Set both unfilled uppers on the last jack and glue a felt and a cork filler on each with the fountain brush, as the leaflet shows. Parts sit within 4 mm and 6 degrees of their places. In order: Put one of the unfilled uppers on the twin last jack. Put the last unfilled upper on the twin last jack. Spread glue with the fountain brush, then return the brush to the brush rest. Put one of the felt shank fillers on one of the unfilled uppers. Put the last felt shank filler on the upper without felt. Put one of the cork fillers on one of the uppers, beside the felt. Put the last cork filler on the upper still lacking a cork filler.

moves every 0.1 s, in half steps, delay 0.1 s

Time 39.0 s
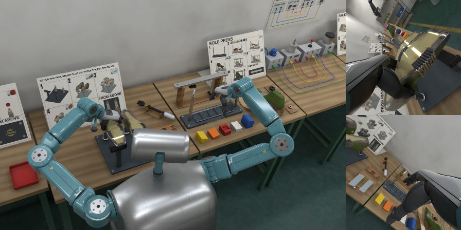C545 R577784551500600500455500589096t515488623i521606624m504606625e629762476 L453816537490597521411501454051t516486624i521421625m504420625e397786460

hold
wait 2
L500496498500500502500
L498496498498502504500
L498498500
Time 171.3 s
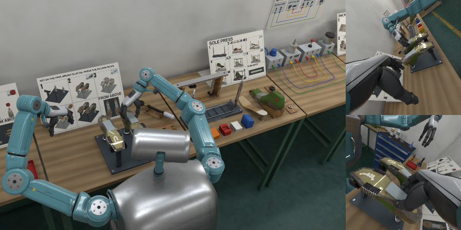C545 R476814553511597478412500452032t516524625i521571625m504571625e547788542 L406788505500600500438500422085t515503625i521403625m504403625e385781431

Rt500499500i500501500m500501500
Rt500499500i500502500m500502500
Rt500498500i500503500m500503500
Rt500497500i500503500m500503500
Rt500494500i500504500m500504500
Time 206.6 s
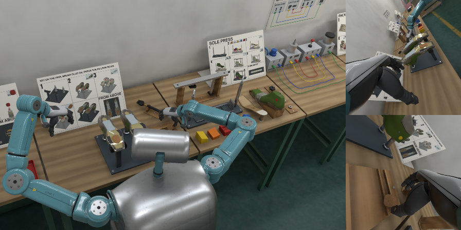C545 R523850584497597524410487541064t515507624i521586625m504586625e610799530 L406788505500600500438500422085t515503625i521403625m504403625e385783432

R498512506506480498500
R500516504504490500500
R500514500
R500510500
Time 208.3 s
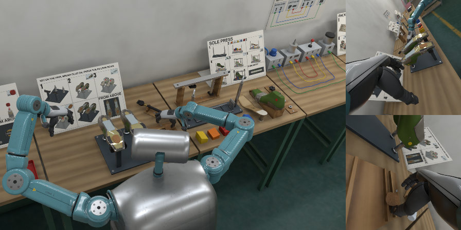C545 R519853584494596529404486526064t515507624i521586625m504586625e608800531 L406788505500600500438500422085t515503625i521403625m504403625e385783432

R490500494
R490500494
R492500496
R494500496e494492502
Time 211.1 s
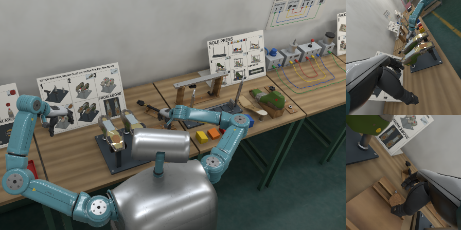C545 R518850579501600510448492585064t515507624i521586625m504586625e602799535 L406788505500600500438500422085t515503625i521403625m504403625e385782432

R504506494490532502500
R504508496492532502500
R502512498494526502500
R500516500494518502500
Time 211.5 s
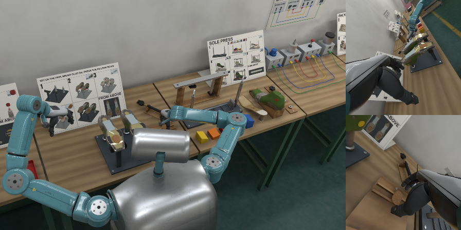C545 R519851578501600503470498595064t515507624i521586625m504586625e598799537 L406788505500600500438500422085t515503625i521403625m504403625e385782432

R500516502496510500500
R502514500
R500510498
R500508500
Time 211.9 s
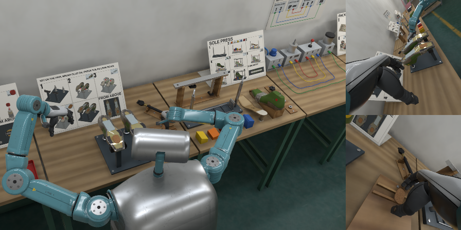C545 R519854578500600500479500598064t515507624i521586625m504586625e597800538 L406788505500600500438500422085t515503625i521403625m504403625e385782432

hold
hold
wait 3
Rt500507500i500494500m500494500
Ri500488500m500489500
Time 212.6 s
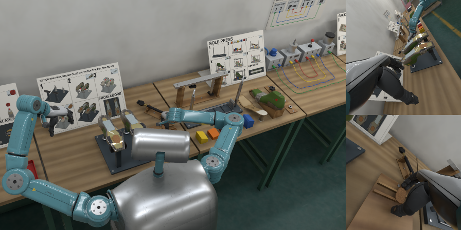C545 R519855578500600500479500598064t515507624i521586625m504586625e597801538 L406788505500600500438500422085t515503625i521403625m504403625e385782432

Rt500506500i500493500m500493500
Rt500505500i500495500m500495500
Ri500497500m500497500
Rt500504500
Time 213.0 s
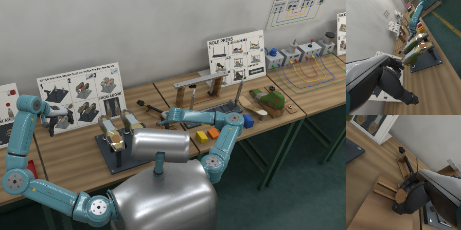C545 R519855578500600500479500598047t515515624i521577625m504577626e597801538 L406788505500600500438500422085t515503625i521403625m504403625e385782432

Rt500501500i500499500
Rt500505500i500497500m500498500
hold
Rt500505499i500496499m500497499
Rt500505499i500496499m500496499
Rm500497499
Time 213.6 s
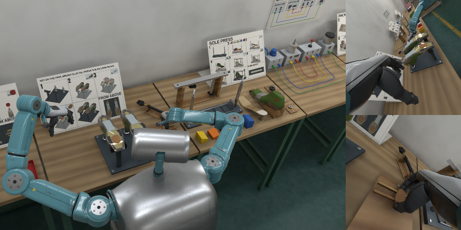C545 R519855578500600500479500598042t515517624i521574625m504574626e597801538 L406788505500600500438500422085t515503625i521403625m504403625e385782432

hold
Rt501506500
hold
R500498500
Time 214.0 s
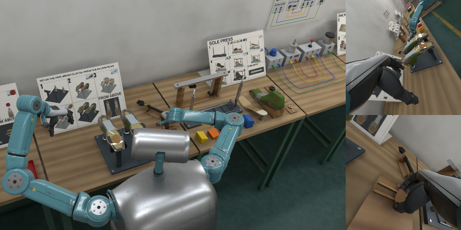C545 R519855578500600500479500598041t515517624i521573625m504573625e597801538 L406788505500600500438500422085t515503625i521403625m504403625e385782432

R500496500
R500492500t500505499
R500488500t500504499i500498500
R500484500t500503499m500499500
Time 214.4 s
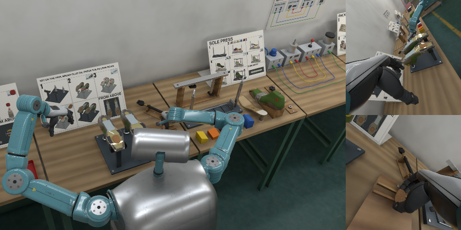C545 R519854578500600500479500598041t515517624i521573625m504573625e597801538 L406788505500600500438500422085t515503625i521403625m504403625e385782432

R500480500
R500476500t500506500i499497500m500498500
R500470500500502500500
R498474500
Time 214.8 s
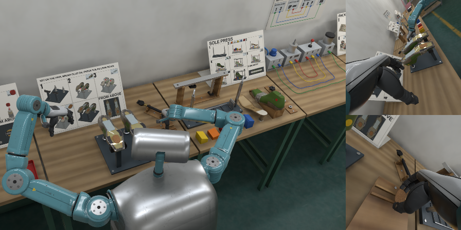C545 R519849578500600500479500598041t515517624i521573625m504574626e597799538 L406788505500600500438500422085t515503625i521403625m504403625e385782432

R498488500t500504499
Rt500503499i500498499
Rm501498500
Rt500502500i500499500m501499500
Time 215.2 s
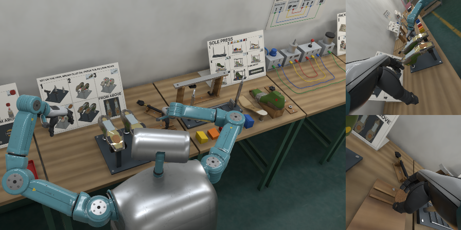C545 R519847578500600500480500598042t515517624i521573625m504573626e597798538 L406788505500600500438500422085t515503625i521403625m504403625e385782432

R500494500t500505500i500498500e502490500
R500482500500498500500i500497500m500498499
R498470498
R498464496502498500500t500504500i500498500
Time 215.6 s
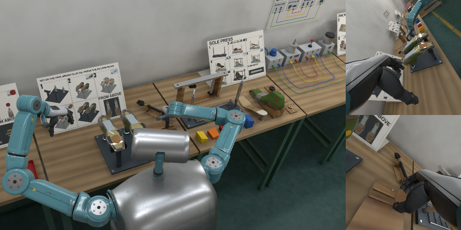C545 R519844578500600500479500598042t515517624i521573625m504574626e597796538 L406788505500600500438500422085t515503625i521403625m504403625e385782432

R498460494t500503500
R498456494502496502500i500499500m500499500
R496450492502496502500t500502500
R494444490502496502500
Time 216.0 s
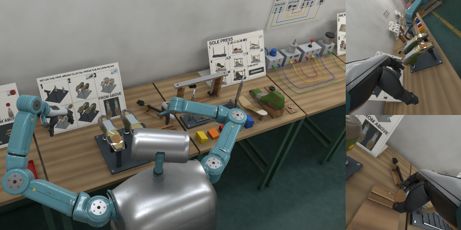C545 R519835576499600502477498597042t515517625i521574626m504574626e597794537 L406788505500600500438500422085t515503625i521403625m504403625e385782432

R490442486502494500500
R488444480504494500500e492472500
R485448474504494502500
R481450470504494502500
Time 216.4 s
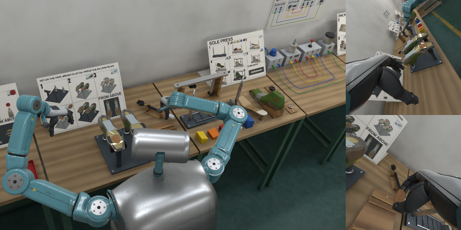C545 R516823573499600504473496596042t515516625i521574626m504574626e596789537 L406788505500600500438500422085t515503625i521403625m504403625e385782432

R479452468
R477456464502496500500
R477462462504494502500t500502500
R475466458504492502500
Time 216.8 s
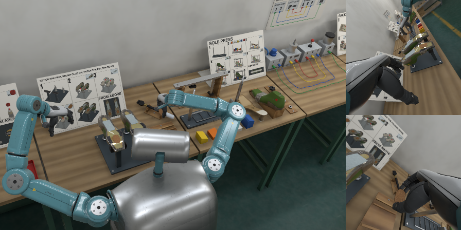C545 R512813566497600506470493595042t515516625i521574626m504574626e593784538 L406788505500600500438500422085t515503625i521403625m504403625e385782432

R473470455504494502500
R471476451504494502500
R471482451504492502500e474476503
R469486451504492502500
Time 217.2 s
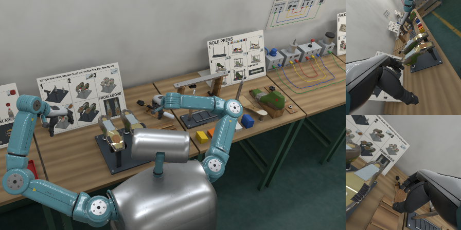C545 R506807556496599510465489593042t515516625i521574626m504574626e588780539 L406788505500600500438500422085t515503625i521403625m504403625e385782432

R469488449504492502500
R469492449504494502500
R469492451504494502500
R469494449502494500500
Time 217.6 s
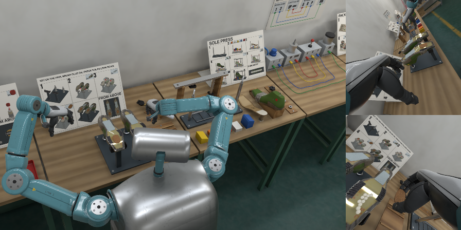C545 R499805545493599513460485591042t515516625i521574626m504574626e581776539 L406788506500600500438500422085t515503625i521403625m504403625e385782431

R467498449502496500500e454476499
R465504449
R469512457500498500500
R475516464500498502500
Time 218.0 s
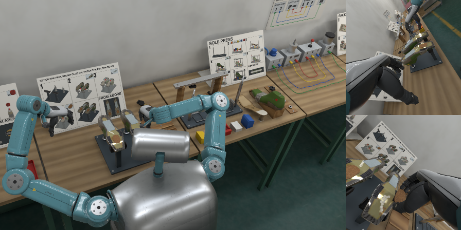C545 R491805534493599514458484589042t515516625i521574626m504574626e571771540 L406788506500600500438500422085t515503625i521403625m504403625e385783432

R483522474
R486522484
R490518494
R496512498
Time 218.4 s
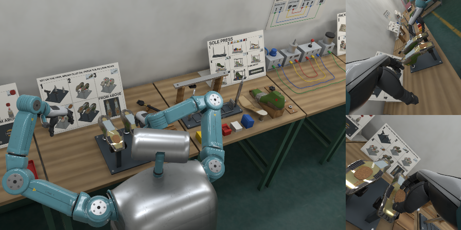C545 R488809530492599515458484589042t515516625i521574626m504574626e564771540 L406788505500600500438500422085t515503625i521403625m504403625e385782432

R498508500
hold
hold
hold
hold
